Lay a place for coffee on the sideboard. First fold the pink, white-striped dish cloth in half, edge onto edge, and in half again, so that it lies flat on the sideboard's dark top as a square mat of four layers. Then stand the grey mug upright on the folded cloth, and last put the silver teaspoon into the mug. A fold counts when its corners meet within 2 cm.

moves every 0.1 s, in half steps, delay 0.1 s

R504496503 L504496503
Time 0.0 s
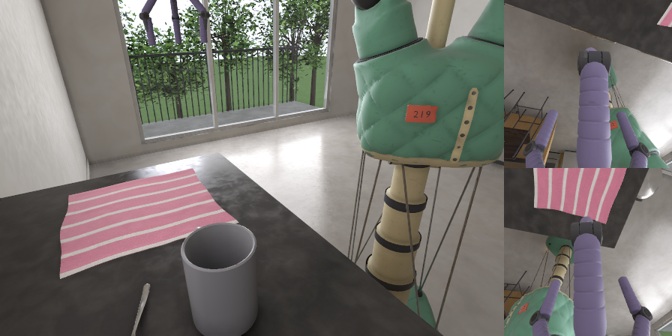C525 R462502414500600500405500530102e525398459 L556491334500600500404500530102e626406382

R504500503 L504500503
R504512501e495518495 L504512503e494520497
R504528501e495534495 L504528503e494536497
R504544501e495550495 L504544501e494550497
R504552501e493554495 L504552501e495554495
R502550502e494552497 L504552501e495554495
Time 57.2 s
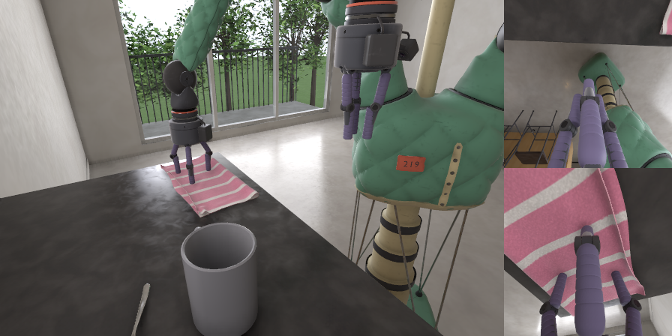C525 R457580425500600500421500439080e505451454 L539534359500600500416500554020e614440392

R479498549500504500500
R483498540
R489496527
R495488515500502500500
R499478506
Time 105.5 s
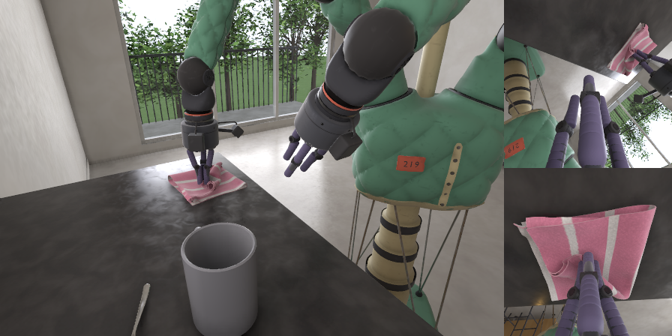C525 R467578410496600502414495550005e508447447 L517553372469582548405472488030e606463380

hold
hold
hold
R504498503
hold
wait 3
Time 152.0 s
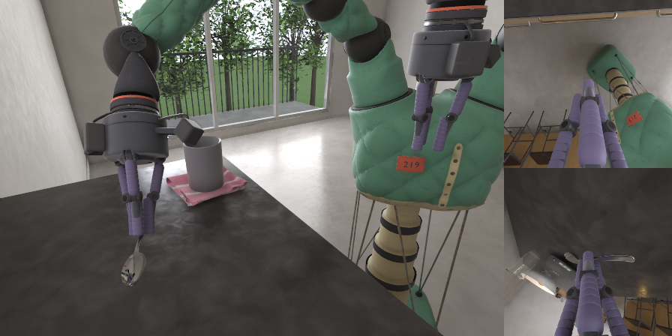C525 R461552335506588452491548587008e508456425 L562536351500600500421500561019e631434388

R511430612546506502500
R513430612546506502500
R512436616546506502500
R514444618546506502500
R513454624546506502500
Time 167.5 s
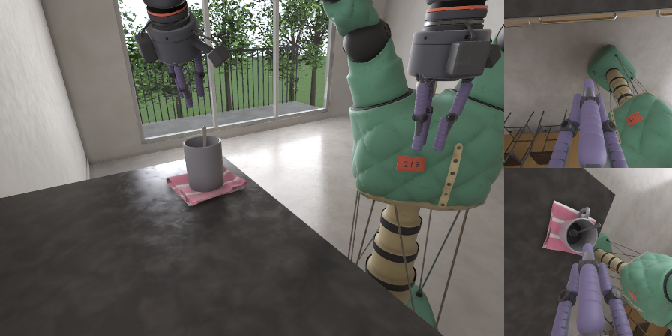C525 R468525399502588547503453588030e518439435 L562536351500600500421500561019e631434388

done
